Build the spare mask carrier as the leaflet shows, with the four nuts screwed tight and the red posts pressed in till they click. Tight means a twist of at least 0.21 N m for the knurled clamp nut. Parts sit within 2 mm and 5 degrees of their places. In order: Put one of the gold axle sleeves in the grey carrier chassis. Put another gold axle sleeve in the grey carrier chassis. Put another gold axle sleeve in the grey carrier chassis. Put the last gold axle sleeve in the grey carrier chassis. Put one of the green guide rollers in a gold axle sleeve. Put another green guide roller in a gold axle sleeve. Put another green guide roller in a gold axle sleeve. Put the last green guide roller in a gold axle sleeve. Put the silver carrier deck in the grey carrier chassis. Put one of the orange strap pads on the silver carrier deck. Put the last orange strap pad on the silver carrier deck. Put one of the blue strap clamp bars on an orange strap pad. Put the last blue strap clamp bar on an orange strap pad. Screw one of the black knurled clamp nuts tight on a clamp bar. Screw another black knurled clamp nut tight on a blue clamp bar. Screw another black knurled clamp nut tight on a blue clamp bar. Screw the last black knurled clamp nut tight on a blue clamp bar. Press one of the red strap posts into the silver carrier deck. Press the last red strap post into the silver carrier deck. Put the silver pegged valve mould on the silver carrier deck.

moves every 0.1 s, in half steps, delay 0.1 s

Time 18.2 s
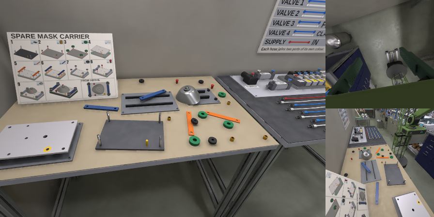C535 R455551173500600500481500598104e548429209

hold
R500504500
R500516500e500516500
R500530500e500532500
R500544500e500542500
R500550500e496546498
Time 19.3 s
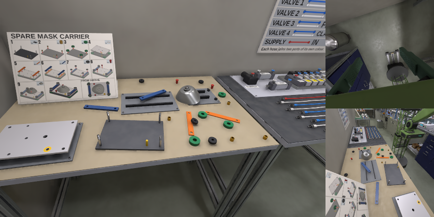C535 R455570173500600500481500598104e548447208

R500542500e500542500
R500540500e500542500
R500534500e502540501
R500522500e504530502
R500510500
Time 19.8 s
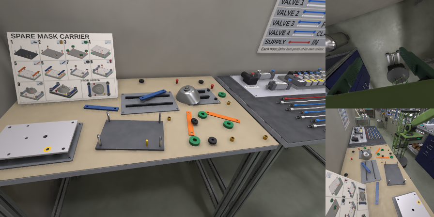C535 R455579173500600500481500598104e548456208

hold
hold
hold
hold
B499500499
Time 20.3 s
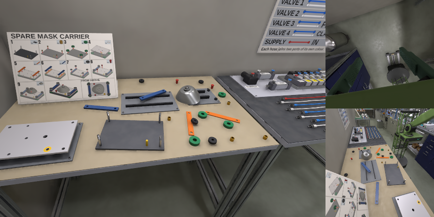C535 R455580173500600500481500598104e548458209

B496500493
B489500482
B481500469
B473499457
B467498447
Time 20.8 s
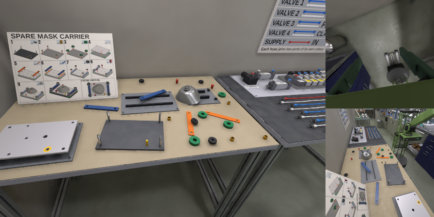C535 R456580190500600500488500599104e550458216

B461497439
B456494433
B453491427
B452489424
B452486423
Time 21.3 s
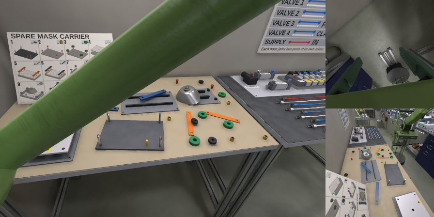C535 R469580256500600500513500599104e566458255

B454483425
B457481428
B461480433
B467481440
B473483448
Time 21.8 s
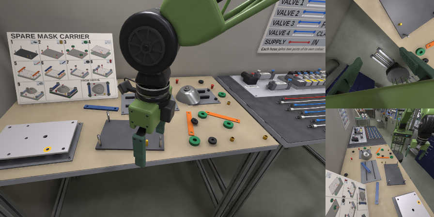C535 R501580327500600500539500592104e595458301

B479485459
B485489470
B492493482
hold
hold
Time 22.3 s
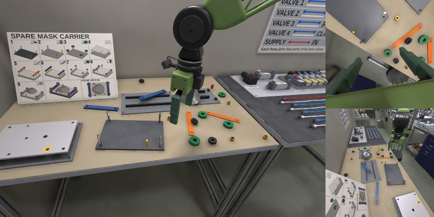C535 R520580358500600500550500587104e613458323

hold
hold
hold
hold
hold
R519508501500494500500
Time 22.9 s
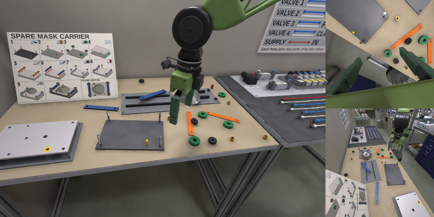C535 R520580357500600500550500587104e613458323

R539520501500484500500
R562530502500476500500
R577538502500470500460
R585540503500468500460
R587540504500468500460
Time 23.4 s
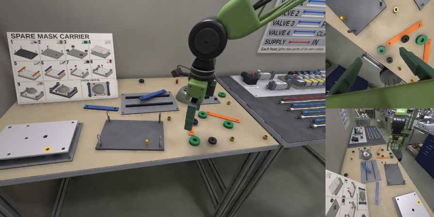C535 R532586358500600500535500594104e618453325

R587544504500466500460
R587542504500466500460
R586542501501466498460
R585542503501468498473
R579536503498470499500
